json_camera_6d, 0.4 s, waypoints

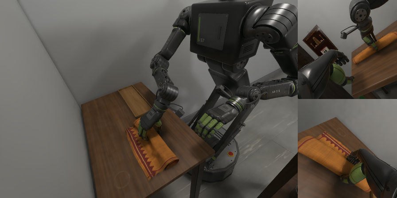R 16 169 646, 10 77 63, -88 37 -31, 48, tips 15 15 124, 21 77 125, 4 78 125, -13 77 122, -28 78 109. L 219 129 552, -38 86 32, 80 14 58, 52, tips 15 -13 125, 21 -80 125, 4 -80 126, -13 -81 122, -28 -83 109. Base. Camera 549, -14 -79 -60
{"right": {"position": [0.016, 0.169, 0.646], "rotation": [0.471, 0.517, -0.715, -0.876, 0.368, -0.311], "gripper": 0.048, "thumb": [0.015, 0.015, 0.124], "index": [0.021, 0.077, 0.125], "middle": [0.004, 0.078, 0.125], "ring": [-0.013, 0.077, 0.122], "little": [-0.028, 0.078, 0.109]}, "left": {"position": [0.219, 0.129, 0.552], "rotation": [-0.461, -0.483, 0.744, 0.799, 0.138, 0.585], "gripper": 0.052, "thumb": [0.015, -0.013, 0.125], "index": [0.021, -0.080, 0.125], "middle": [0.004, -0.080, 0.126], "ring": [-0.013, -0.081, 0.122], "little": [-0.028, -0.083, 0.109]}, "base": [0.000, 0.000, 0.000]}

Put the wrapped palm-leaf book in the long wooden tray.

{"right": {"position": [0.016, 0.169, 0.646], "rotation": [0.470, 0.511, -0.720, -0.876, 0.373, -0.307], "gripper": 0.030, "thumb": [0.016, 0.031, 0.121], "index": [0.021, 0.068, 0.124], "middle": [0.004, 0.072, 0.124], "ring": [-0.013, 0.071, 0.122], "little": [-0.028, 0.073, 0.109]}, "left": {"position": [0.219, 0.129, 0.552], "rotation": [-0.461, -0.483, 0.744, 0.799, 0.138, 0.585], "gripper": 0.052, "thumb": [0.015, -0.013, 0.124], "index": [0.021, -0.080, 0.125], "middle": [0.004, -0.080, 0.126], "ring": [-0.013, -0.081, 0.122], "little": [-0.028, -0.083, 0.109]}, "base": [0.000, 0.000, 0.000]}
